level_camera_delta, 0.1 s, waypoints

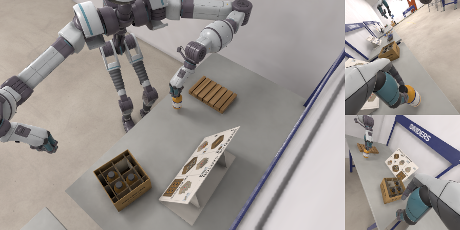R -474 857 440, -1 100 0, 99 1 -12, 18, tips 22 31 153, 23 85 155, 9 54 92. L 34 1056 882, 0 100 0, 59 0 80, 11, tips 22 -36 153, 23 -79 155, 9 -54 82. Base. Camera 1213, 1 82 57, 100 -1 0

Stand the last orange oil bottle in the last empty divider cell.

R500501499499500500499t500500500i500499500m500500500 L482458470500502500489t502479494i503519494m500500501 B500500500
